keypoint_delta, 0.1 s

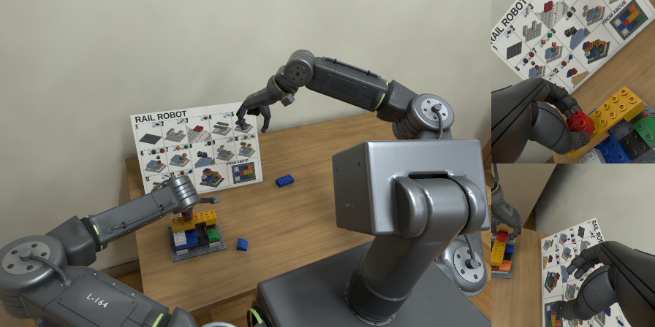R 42 454 696, 0 100 0, -95 0 30, 41, tips 13 13 105, 20 66 105, 5 67 105, -8 34 55, -18 33 50. L -136 664 565, 1 100 1, 30 1 -95, 24, tips 13 -20 104, 20 -57 105, 5 -57 106, -9 -35 47, -18 -35 43. Base. Camera 789, 3 64 76, 100 -4 0

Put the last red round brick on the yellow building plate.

R500500500504500499496500502t500500500i499500500m500500500r500500500l500500500 L501504500495501514505501486t502475491i499513496m499514494r500500500l500500500
